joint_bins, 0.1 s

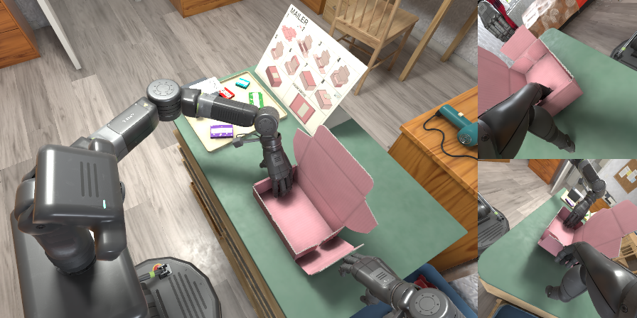R joints 99 53 -81 75 121 -81 -69, 555 -279 105, 0 0 -100, 1 100 0, 54, tips 15 13 125, 21 81 125, 4 82 126, -13 82 121, -27 84 110. L joints 96 33 -91 76 112 -67 -58, 566 106 23, 2 11 -99, 9 99 11, 96, tips 15 12 123, 21 -102 125, 5 -103 125, -13 -107 121, -28 -103 103. Torso joints 155. Base. Camera 241 -258 876, 27 48 -84, 87 -49 0

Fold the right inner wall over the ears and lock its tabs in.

128 128 128 128 128 128 128 144 128 128 128 128 128 128 128 128 128 128 128 128 128 128 128 128 128 128 128 128 128 128 254 128 128 128 128 128 128 128 127 128 128 128 128 128 128 128 128 128 128 128
